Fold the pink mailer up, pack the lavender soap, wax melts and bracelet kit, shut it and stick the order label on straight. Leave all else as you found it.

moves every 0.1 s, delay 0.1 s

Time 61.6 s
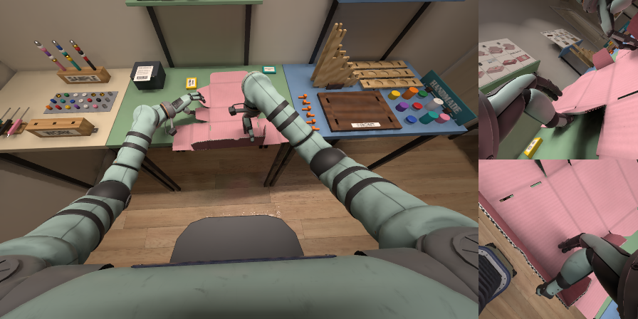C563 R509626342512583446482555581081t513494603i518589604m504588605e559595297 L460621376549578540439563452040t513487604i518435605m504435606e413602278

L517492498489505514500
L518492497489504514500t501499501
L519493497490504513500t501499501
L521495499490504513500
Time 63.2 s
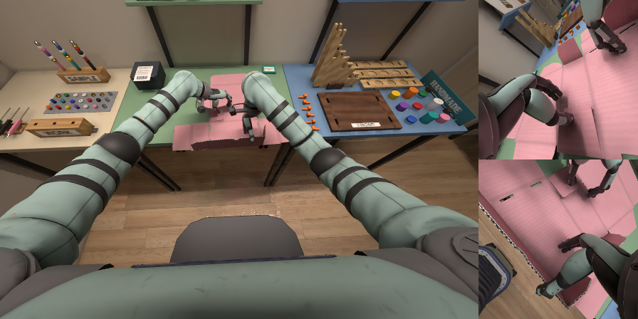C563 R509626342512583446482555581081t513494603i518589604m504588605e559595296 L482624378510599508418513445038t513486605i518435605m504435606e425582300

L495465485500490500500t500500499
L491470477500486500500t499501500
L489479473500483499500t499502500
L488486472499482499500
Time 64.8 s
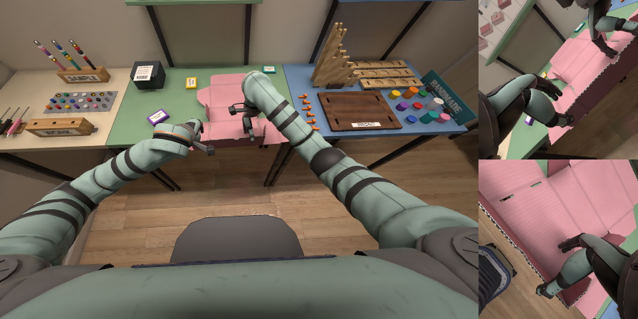C563 R509625342512583446482555582081t513494603i518589604m503588605e559595297 L465615328500599514503514401040t513487604i518435605m504435606e400598273

L498541501499498501500e495504488
L498538504e496500494
L499523503
L500507502
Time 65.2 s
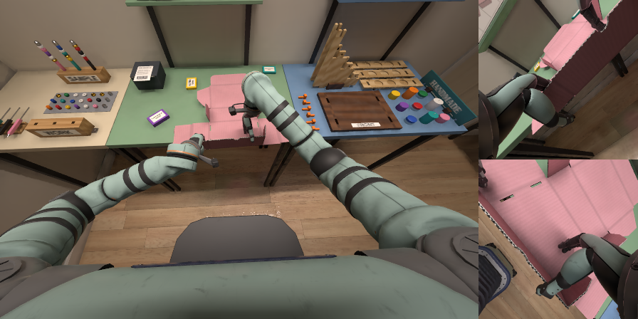C563 R509626342512583446482555581081t513494603i518589604m503588605e559595297 L464631328499599513505513401040t513487604i518435605m504435606e398600269

hold
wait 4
L501500502
hold
hold
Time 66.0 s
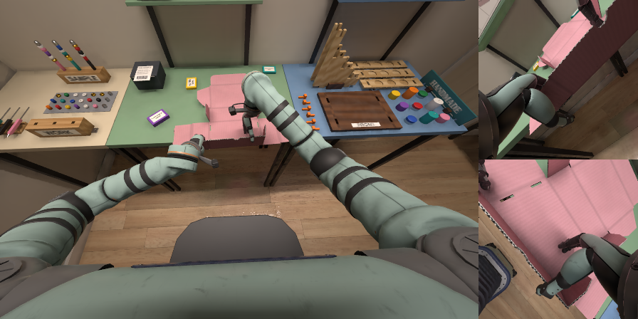C563 R509626342512583446482555581081t513494603i518589604m503588605e559595297 L465631329499599513505513401040t513487604i518435605m504435606e398599269

hold
hold
hold
hold
hold
Rm500526492
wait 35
Rm501525492
hold
hold
hold
hold
hold
hold
hold
hold
Rm500525493
hold
hold
hold
Rt501500500
hold
hold
hold
hold
hold
hold
hold
L494497507
Rt500501500m500526492 L488495513500501500500
L488495516500502500500
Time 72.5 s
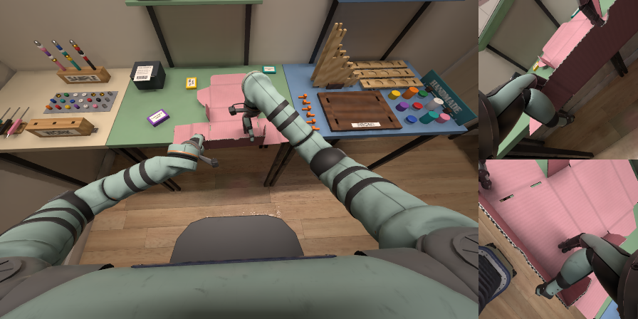C563 R509626342512583446482555582081t514493603i518589604m504588605e559595297 L463630331499599513505513401040t513487604i518435605m504435606e396597270

L489496517500502499500
L491497518500502498500
L494499519500502497500
L499500519500503495500
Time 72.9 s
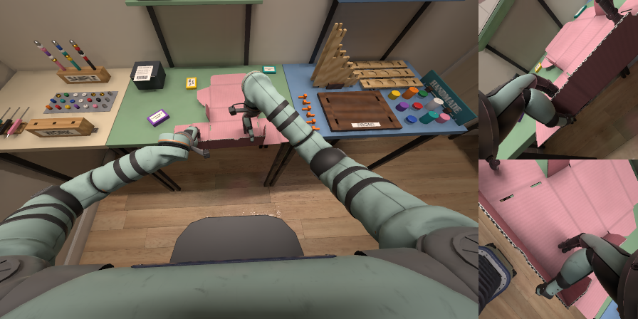C563 R509626342512583446482555582081t514494602i518589604m503588605e559595297 L458629338502599513502513401040t513488604i518435605m504435606e393593272

L503500519500504495500
Rt499500500 L505499518498504494500
L507499517496504493500t500498500
L510499516495505494500t500497500e503490514
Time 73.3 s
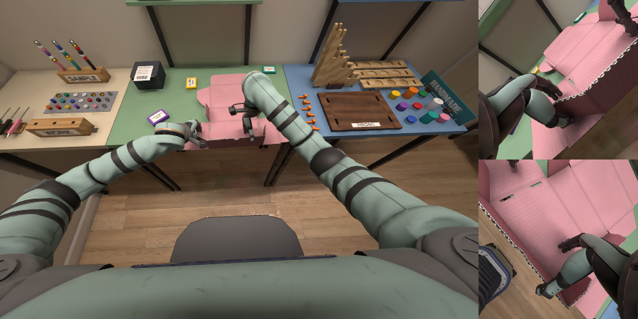C563 R509626342512583446482555582081t514494602i518589604m503588605e559595297 L460629346511599511498511401042t513489604i518435605m504435606e394590276

L513498514494505493500
L514497512493504493500
L516497509492504493500t501497500
L517497506490505493500
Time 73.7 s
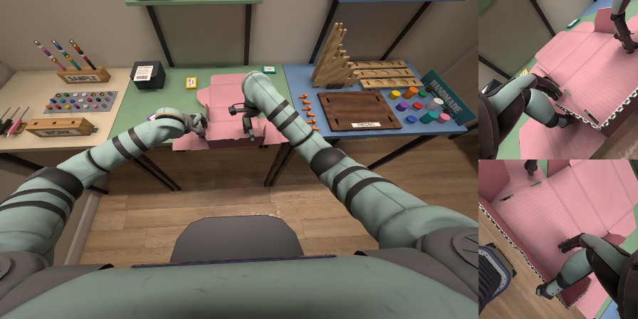C563 R509626342512583446482555582081t513493602i518589604m503588605e559595296 L466628351521598500491502400040t512488604i518435605m504435606e397586282

L518497503489505494500
L518498501488504495500
L519499499488503495500
L518498496488504496500
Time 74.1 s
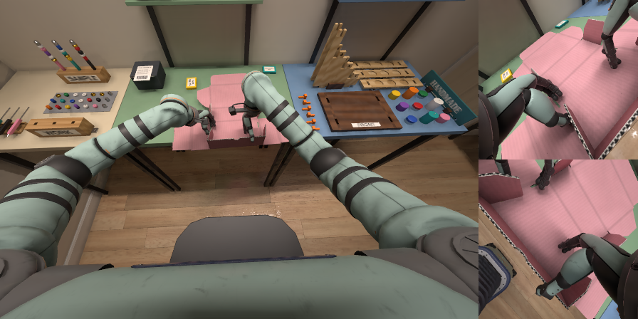C563 R509626342512583446482555582081t513493602i518589604m503588605e559595296 L474628351529594481484486402038t512486604i518435605m504435606e402584288

Rt500501500 L515498494489504497500t502500500
L513499491490503498500t502500501
L512499489492502499500t502501501
L507500493495501500500
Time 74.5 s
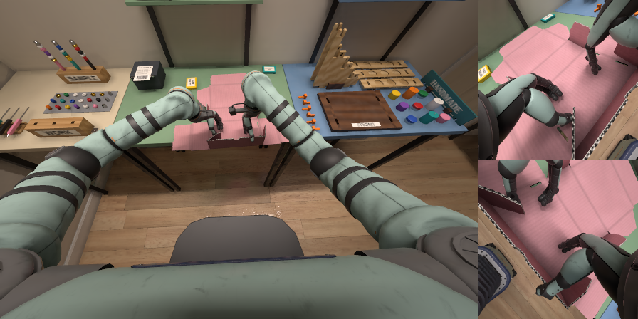C563 R509625342512583446482555582081t513493602i518589604m503588605e559595296 L480627347531588465478471407037t513485605i518435605m504435606e405582291

L502499499499500501500t501502500
L497493505507499502500t501503500
L494487509514498503500
L493483508517497504500
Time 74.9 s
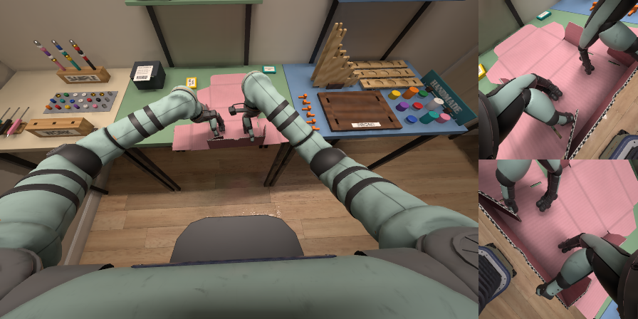C563 R509625342512583446482555582081t513494602i518589604m504588605e559595296 L480624348529592473480478404039t513486605i518435605m504435606e404582291

L492480506518496504500t500502500
L494476502517496505500
L494473498516495506500
L491474493515493507500
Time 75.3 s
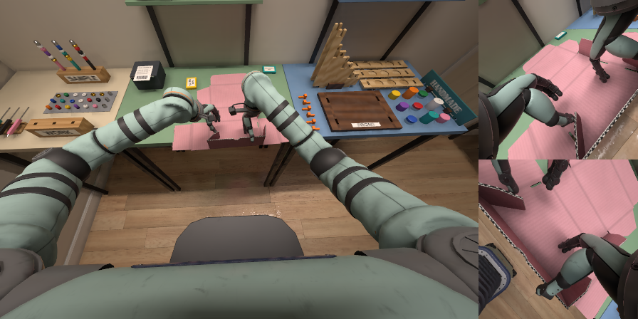C563 R509625342512583446482555582081t513494602i518589604m503588605e559595296 L476614349523597500487503401041t513488605i518435605m504435606e399581288

L485479488514491508500t499499500
L474489481511490508500
L463498475509488508500
L458504472508488508500
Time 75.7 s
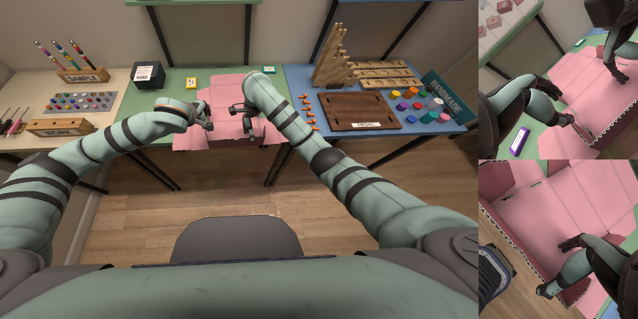C563 R509625342512583446482555582081t513494602i518589604m504588605e559595296 L467608343512597519499520402040t513487605i518435605m504435606e392582281

L458507471509488508500
Rm500526491 L462515473511489508500e479507465
L467523476513490507500e483508464
L475529482515493506500e489511466
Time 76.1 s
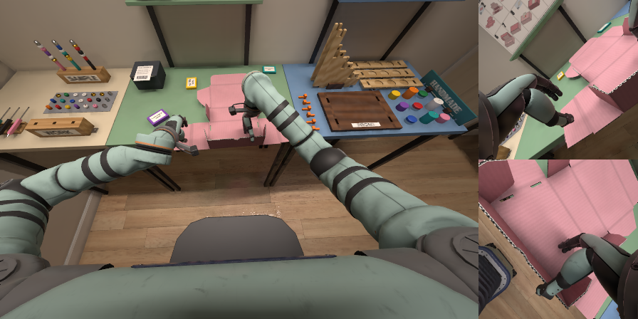C563 R509625342512583446482555582081t513494602i518589604m503588605e559595297 L449613332498593536512536408040t513487605i518435605m504435606e382585266

L483534488516496505500e495513471
Rm500526492 L487538491517498504500e500515476
Rt501500500 L490538495517499504500e505516481
L492531506515500503500e507513492
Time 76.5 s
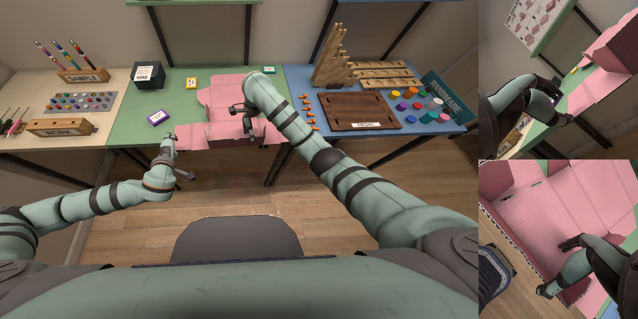C563 R509625342512583446482555582081t513494602i518589604m503588604e559595297 L441627327489581558515559421040t513487605i518435605m504435606e382591255

Rm500525493 L494522519511501502500e508507504
L496513528507502501500e508502513
L498506530504502501500e506499516
L500501520
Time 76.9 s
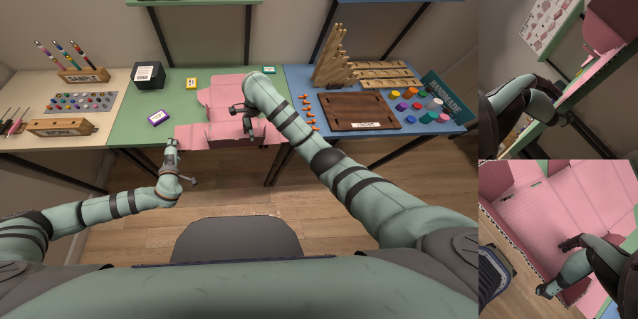C563 R509626342512583446482555582081t514493602i518589604m503588605e559595297 L438636336488570570512571431040t513487605i518435605m504435606e385593259

hold
Rt500501500
hold
hold
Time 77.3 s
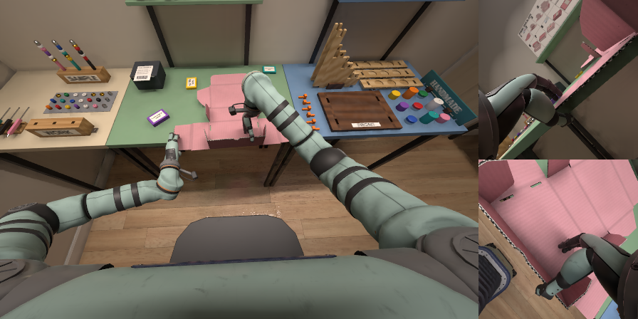C563 R509626342512583446482555582081t514494602i518589604m503588605e559595297 L438636339489570571511572431040t513487605i518435605m504435606e385593260

Rt499500500
hold
Rm501525492
hold
hold
hold
hold
hold
hold
hold
hold
hold
hold
hold
hold
hold
hold
hold
hold
Rm500525493
hold
hold
hold
hold
hold
hold
Rm500525492
hold
hold
hold
hold
hold
hold
hold
Rm501525492
hold
hold
hold
hold
hold
hold
hold
hold
hold
hold
Rm500525493
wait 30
Rm501525493
hold
hold
Rt499501500
Rm501525492
hold
hold
hold
hold
hold
hold
hold
hold
Rm500525492
hold
hold
hold
hold
hold
hold
hold
hold
hold
hold
hold
hold
Rt500500501
hold
hold
Rt500501500 L499491500
L497478498
L499471498500501500500
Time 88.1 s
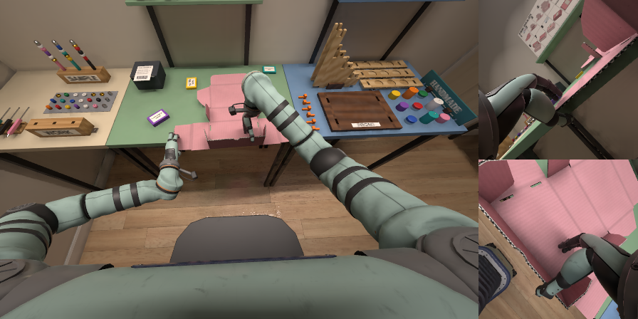C563 R509626342512583446482555582081t513493603i518589604m503588605e559595297 L437633339489570571511572431040t513487605i518435605m504435606e383591259

Rm501525493 L503469500500502500500e490485503
Rt500501500 L507470501e494488506
L510471501500502500500t500500499e497492506
L513472502500502500500e499494508
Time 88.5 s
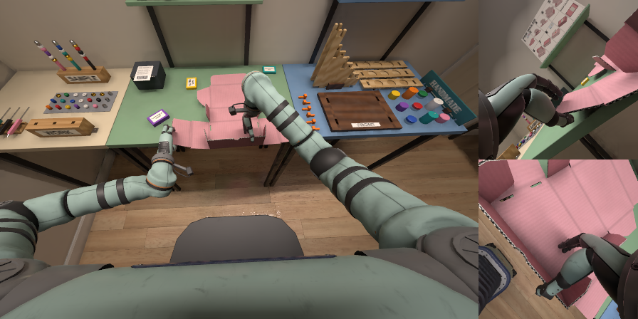C563 R509625342512583446482555582081t513493602i518589604m504588605e559595297 L440618338491570571509571431041t512488605i518435605m504435606e380586261

L516473504500502500500t500499499
L518474505500503500500
L521476505499504500500t501498500
L523478505499504500500
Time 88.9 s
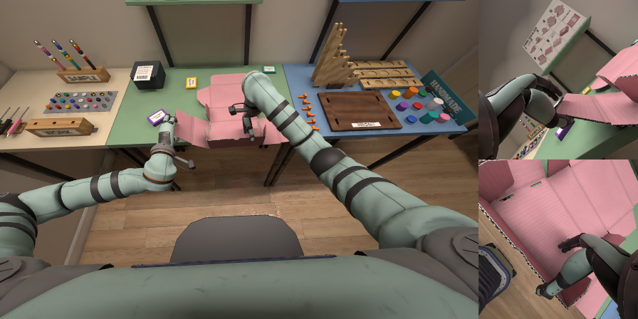C563 R509625342512583446482555582081t513493602i518589604m504588605e559595297 L446609339493570571507571430041t512489604i518435605m504435606e382585266

L524480505499504500500t501497500e511500517
L526483505499505500500e511498518
L527486507498506500500t501497501e512498518
L527489508497507500500e511498518
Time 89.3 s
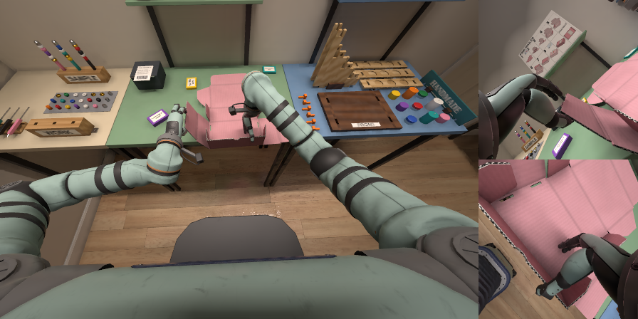C563 R509626342512583446482555582081t513493602i518589604m504588605e559595297 L457601341498571570502570429040t513487604i518435605m504435606e387585273

L527492507497508500500e511496518
L525497507497509500500
L521504507496509500500t501499500
Rm500525492 L517508507495509501500
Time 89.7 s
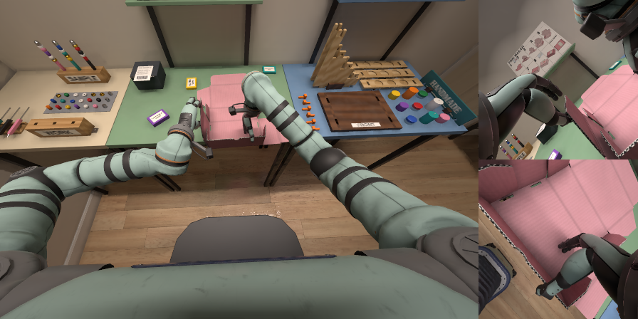C563 R509626342512584446482555582081t513493602i518589604m504588605e559595297 L469599344507575566491566425038t513485605i518435605m504435606e392583280

L516509507494509501500t501500500
L516509508493509501500t501501500
L517511509492509501500
L516513508491509502500t502502500e505487514
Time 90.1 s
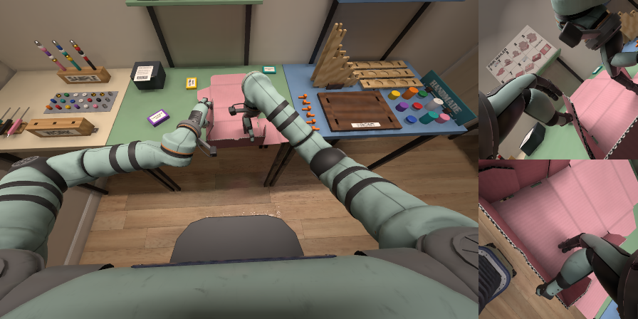C563 R509626342512584446482555582081t513493602i518589604m503588605e559595297 L476604347514581556480558421038t511486605i518435605m504435606e394579285

L514514506490508502500t503502500e505486513
L512514506490508502500
L510515506490508503500
L507516505490508504500t503501500
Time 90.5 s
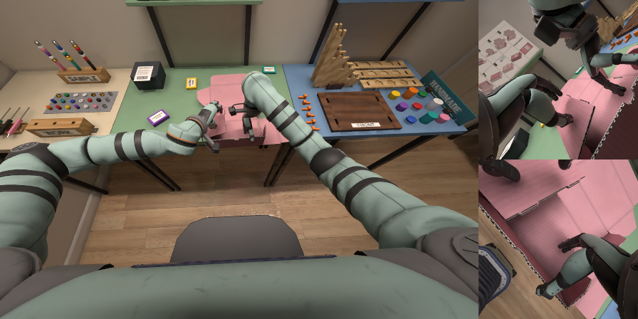C563 R509626342512583446482555582081t513493602i518589604m503588605e559595297 L482611349516589542467545417039t513487605i518435605m504435606e396574290

L505517504491510504500
L502505503493509503500
L498488501495507502500
L497477501496507502500t500502500
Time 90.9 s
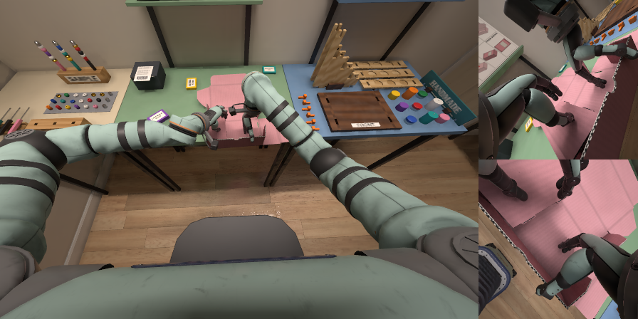C563 R509626342512583446482555582081t514493602i518589604m504588605e559595296 L482613349516594530455534418039t515486604i518435605m504435606e395566293

L497472501497508502500
L497470500497508502500t499501500e493462504
L497470499496508502500
L498479499497506502500t499500500
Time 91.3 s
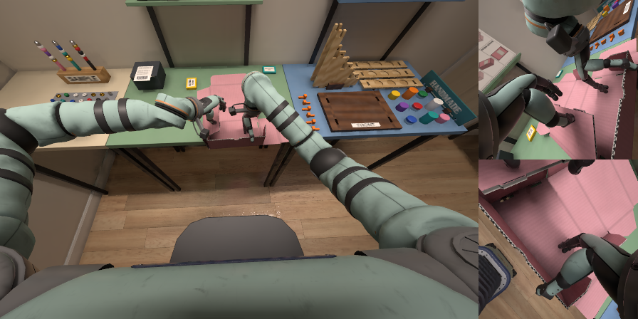C563 R509626342512583446482555582081t513493602i518589604m503588605e559595296 L481602349516596524445529422041t514488604i518435605m504435606e392550295

L500491500
Rt501500500 Lt499499500
hold
Rm500525493
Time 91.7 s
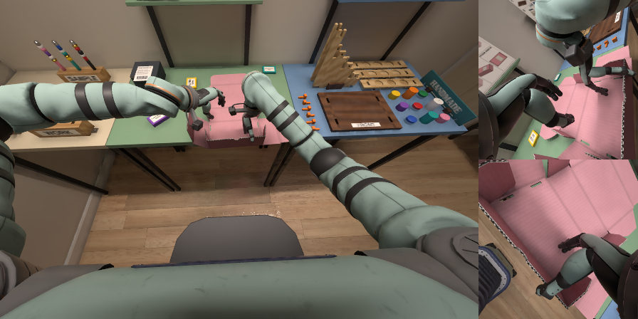C563 R509626342512583446482555582081t514493602i518589604m504588605e559595296 L480598348516596522442527423040t513487604i518435605m504435606e392548295

Rt500501500
hold
hold
hold
hold
hold
hold
hold
Rt499500500
hold
hold
hold
hold
hold
hold
Rm500525492
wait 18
R502506498 Lt500503500i500497500m500496500
R502504497 L501501501t500509500i500491500m500491500
R502502496m500525492 Lt500514500i500486500m500486500
R501498496 Lt500517500i500486501m500484500
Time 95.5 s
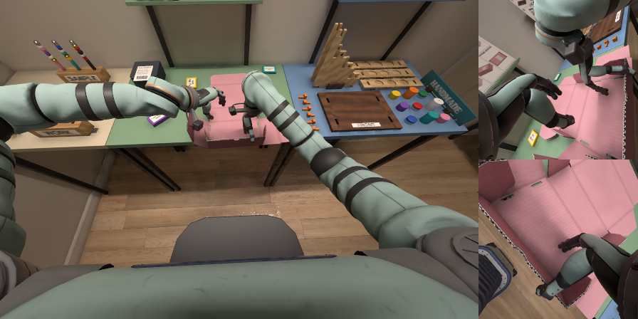C563 R509625340512583445482556581081t513493602i518589604m504592605e559595296 L481598348516596522442527423060t513497605i518424605m504424606e392548294

R501487495t499498502m500522493e508489509 Li500490500
R501475494t499497501m500517494e517477517 Li500494500
R501463496499498501500t500497501m500494503e519467522
R502457499500494502500m500483507e517462522 L501498498500500500500
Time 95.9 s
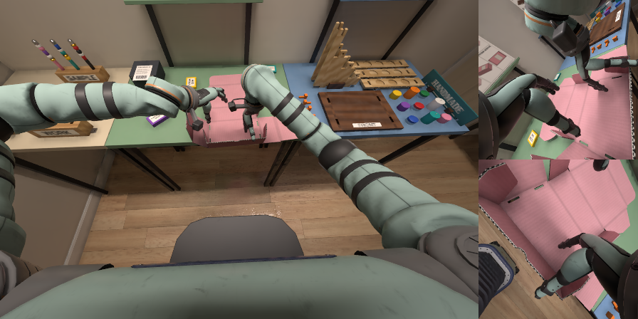C563 R509615338513582445481557580081t513490603i518589604m503610599e566586301 L481598347516596522442527423079t513507604i518415606m504415606e392548293

R503468506502487505500m500482506e508479512
R504483513504480508500m500486503e497501500
R504492518505476510500
R504496520505476510500 L501500500500501500500
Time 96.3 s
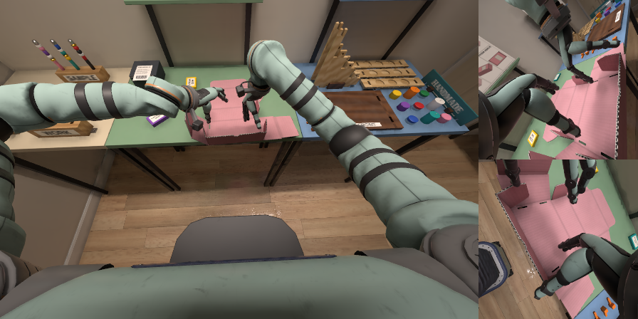C563 R511607345518588455450547572081t513490603i518589604m504590605e567583303 L481598347516596522442527423079t513507604i518415606m504415606e392547293

R503499520506477509500 L506504501500506504500
R503501520507476509500 L511509502500512507500
R504501520507476509500 L514512502500515509500
R504499519506476509500 L514512503500515509500
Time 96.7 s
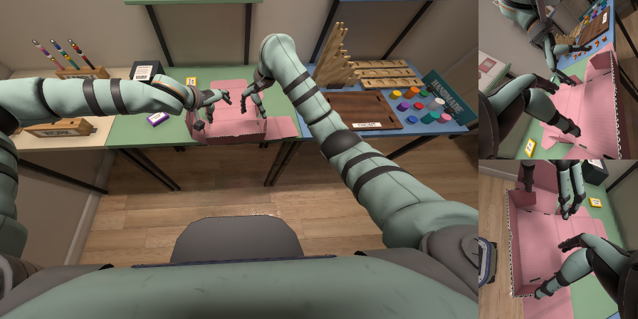C563 R512607354519593468424534556081t513490603i518589604m504590605e563585302 L484602348510597520429521433079t513507604i518415606m504415606e397545297

R504498519506476509500 L513511503500515509500
R505498520507476510500 L512510503500515509500
R505499520507476510500 L513511503500515508500
R505501519507476509500 L514513503501515508500
